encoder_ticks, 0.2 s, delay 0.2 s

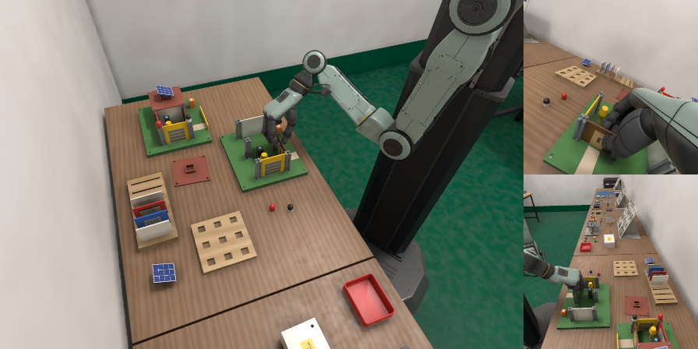R joints 93 1 114 44 -102 -43, 219 -373 893, 19 19 -96, 86 -50 7, 9, tips 19 42 148, 31 71 150, 8 71 150, -14 52 67. Torso joints 680. Base. Camera 914 95 1675, -52 -41 -75, -63 78 1
3105,2062,3348,2544,889,1554,9,19,42,148,31,71,150,8,71,150,-14,52,67,680,0,0,2048

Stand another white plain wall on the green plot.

3100,2075,3371,2548,866,1584,11,19,42,148,31,71,150,8,71,150,-14,49,78,680,0,0,2048
